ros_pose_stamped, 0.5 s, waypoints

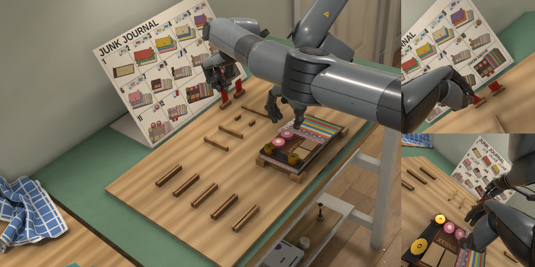R 494 44 902, 1 0 -100, 98 -21 1, 40, tips 17 19 123, 26 75 124, 6 75 125, -13 40 67. L 734 -67 881, 0 0 -100, -98 19 0, 0, tips 17 -40 123, 24 -54 124, 6 -52 124, -13 -42 57. Base. Camera 117 865 1581, 49 -63 -61, -84 -52 -14
right_pose: {position: {x: 0.4935, y: 0.0435, z: 0.9024}, orientation: {x: 0.778, y: 0.629, z: 0.003, w: 0.003}}
right_gripper: {position: 0.0396}
right_thumb: {thumb_x: 0.0166, thumb_y: 0.0187, thumb_z: 0.1234}
right_index: {index_x: 0.0261, index_y: 0.0750, index_z: 0.1244}
right_middle: {middle_x: 0.0056, middle_y: 0.0747, middle_z: 0.1248}
right_ring: {ring_x: -0.0131, ring_y: 0.0403, ring_z: 0.0666}
left_pose: {position: {x: 0.7338, y: -0.0669, z: 0.8808}, orientation: {x: -0.637, y: 0.771, z: 0.001, w: 0.002}}
left_gripper: {position: 0.0000}
left_thumb: {thumb_x: 0.0167, thumb_y: -0.0398, thumb_z: 0.1230}
left_index: {index_x: 0.0241, index_y: -0.0537, index_z: 0.1240}
left_middle: {middle_x: 0.0056, middle_y: -0.0525, middle_z: 0.1240}
left_ring: {ring_x: -0.0135, ring_y: -0.0420, ring_z: 0.0567}
base: {forward: 0.0000, left: 0.0000, turn_left: 0.000}

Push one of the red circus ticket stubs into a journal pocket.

right_pose: {position: {x: 0.4935, y: 0.0435, z: 0.9024}, orientation: {x: 0.778, y: 0.629, z: 0.002, w: 0.003}}
right_gripper: {position: 0.0392}
right_thumb: {thumb_x: 0.0167, thumb_y: 0.0188, thumb_z: 0.1234}
right_index: {index_x: 0.0259, index_y: 0.0751, index_z: 0.1244}
right_middle: {middle_x: 0.0056, middle_y: 0.0748, middle_z: 0.1244}
right_ring: {ring_x: -0.0131, ring_y: 0.0404, ring_z: 0.0664}
left_pose: {position: {x: 0.7332, y: -0.0668, z: 0.8885}, orientation: {x: -0.637, y: 0.771, z: 0.001, w: 0.002}}
left_thumb: {thumb_x: 0.0176, thumb_y: -0.0485, thumb_z: 0.1200}
left_index: {index_x: 0.0241, index_y: -0.0493, index_z: 0.1224}
left_middle: {middle_x: 0.0056, middle_y: -0.0480, middle_z: 0.1216}
left_ring: {ring_x: -0.0133, ring_y: -0.0417, ring_z: 0.0568}
base: {forward: 0.0001, left: 0.0000, turn_left: 0.000}
